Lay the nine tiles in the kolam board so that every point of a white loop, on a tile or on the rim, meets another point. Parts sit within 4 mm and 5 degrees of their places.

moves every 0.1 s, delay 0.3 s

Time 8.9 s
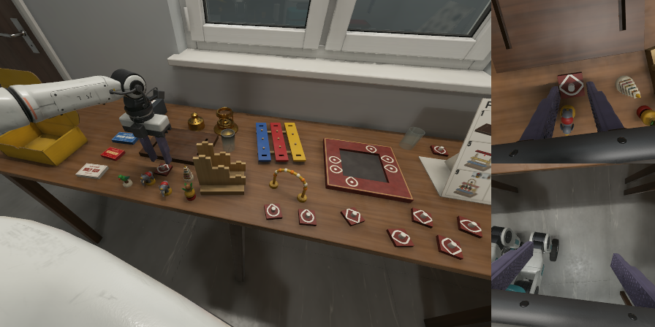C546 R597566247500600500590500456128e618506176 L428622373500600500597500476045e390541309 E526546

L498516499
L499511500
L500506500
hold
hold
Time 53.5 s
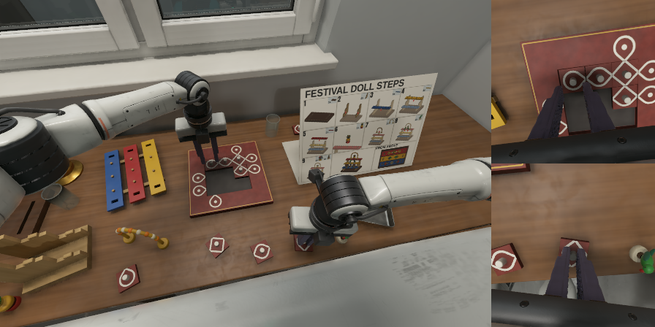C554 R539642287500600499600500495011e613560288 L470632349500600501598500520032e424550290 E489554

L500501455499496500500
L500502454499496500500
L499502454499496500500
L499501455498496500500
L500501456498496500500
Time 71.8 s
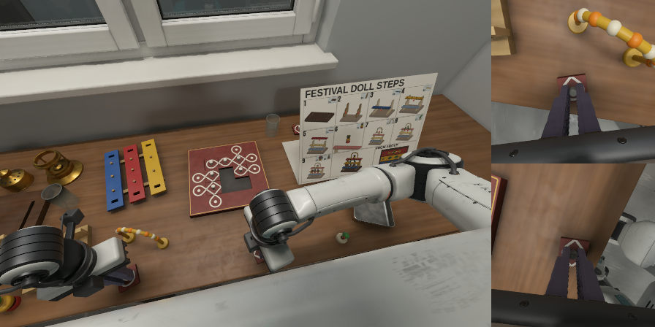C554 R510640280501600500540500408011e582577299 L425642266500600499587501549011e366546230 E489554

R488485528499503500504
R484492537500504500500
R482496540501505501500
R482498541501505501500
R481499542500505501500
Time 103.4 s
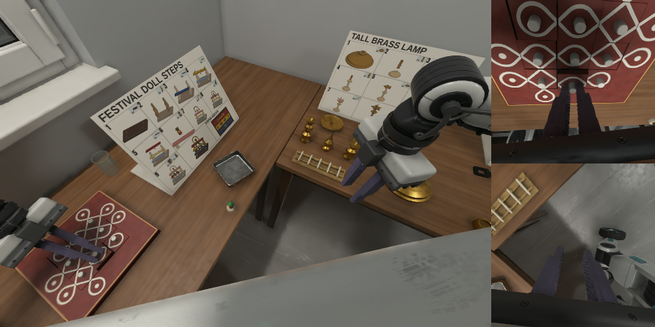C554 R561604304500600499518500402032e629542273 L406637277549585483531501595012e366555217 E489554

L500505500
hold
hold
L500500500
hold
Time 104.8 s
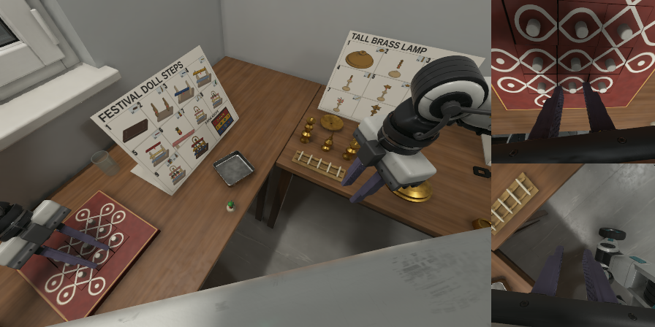C554 R560604304500600499518500402032e629542273 L406639277549585483531501595033e367556217 E489554

L499490500
L498483501
L498479501
L498482500
L499488500500500500500
L499494501
hold
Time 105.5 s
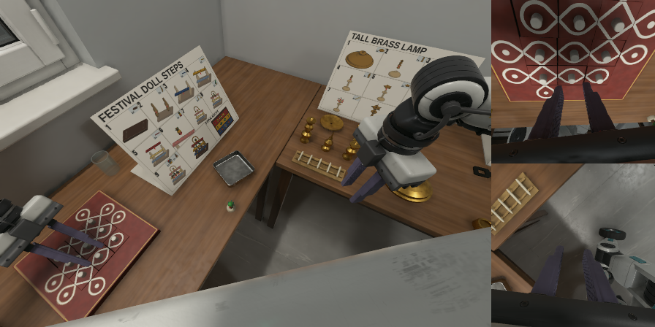C554 R560604304500600499518500402032e629542273 L406633277549585483531501595033e366553216 E489554

L500500500
hold
L500499500500500500540
L497494502500500500540
L493486505500500500540
L488477507500500500540
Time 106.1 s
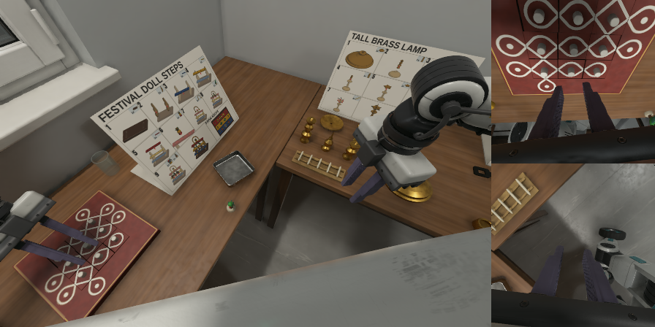C554 R560604304500600499518500402032e629542273 L405629277549585483531500595033e365551216 E489554

L483471510500500500540
L481469510500500500540e499494506
L482468511500500500540e499494508
L483468511500500500534
L484470510
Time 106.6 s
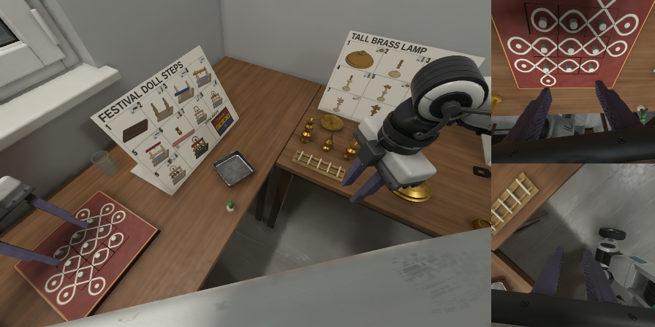C554 R560604304500600499518500402032e629542273 L399618281549586484531500595083e365550217 E489554

L487476508
L490483506
L495492503
L499498501
hold
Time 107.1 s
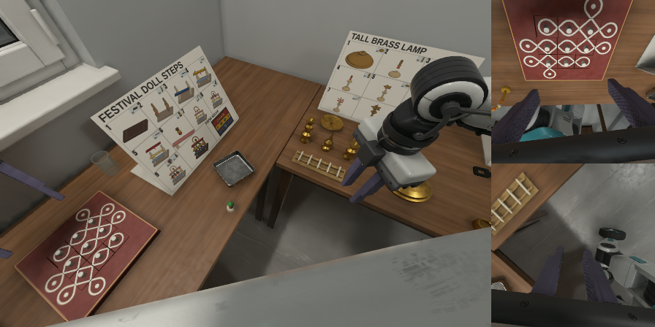C554 R561604304500600499518500402032e629542273 L391602286549585484531500595116e365548222 E489554

hold
hold
hold
hold
hold
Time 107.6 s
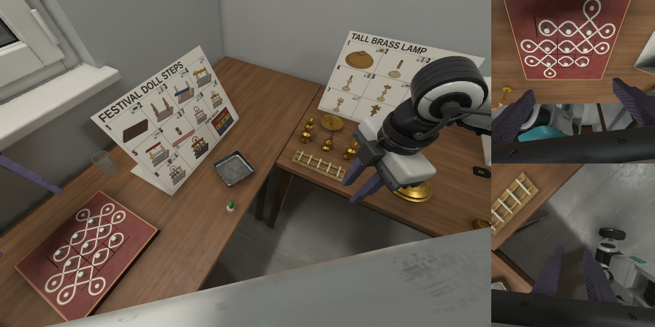C554 R560604304500600499518500402032e629542273 L390601287549585484531500595128e365548223 E489554

hold
hold
hold
hold
hold
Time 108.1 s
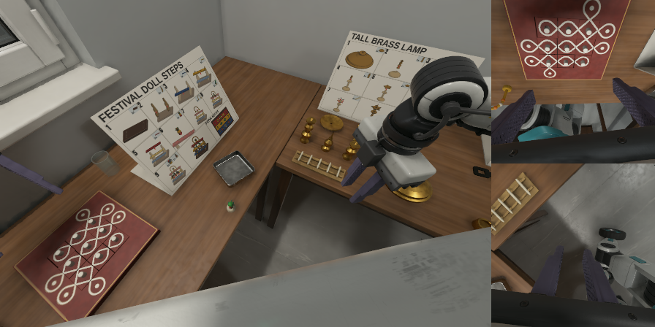C554 R560604304500600499518500402032e629542273 L390601287549585484531500595128e365548223 E489554

done
